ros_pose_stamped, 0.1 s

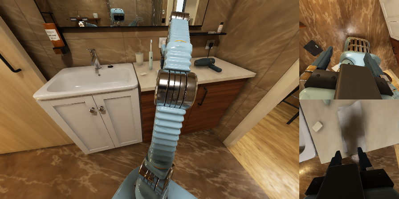R 240 -633 953, 25 -30 -92, -78 -63 0, 49. L 425 202 892, 0 0 -100, 0 -100 0, 94. Camera 17 -74 1170, 41 -66 -63, -85 -52 0
right_pose: {position: {x: 0.2401, y: -0.6334, z: 0.9525}, orientation: {x: 0.883, y: -0.424, z: 0.180, w: 0.084}}
right_gripper: {position: 0.0491}
left_pose: {position: {x: 0.4249, y: 0.2024, z: 0.8923}, orientation: {x: -1.000, y: 0.000, z: 0.001, w: 0.000}}
left_gripper: {position: 0.0940}

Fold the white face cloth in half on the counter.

right_pose: {position: {x: 0.2285, y: -0.6467, z: 0.9315}, orientation: {x: 0.885, y: -0.425, z: 0.173, w: 0.080}}
right_gripper: {position: 0.0309}
left_pose: {position: {x: 0.4250, y: 0.2025, z: 0.8923}, orientation: {x: -1.000, y: 0.000, z: 0.001, w: 0.000}}
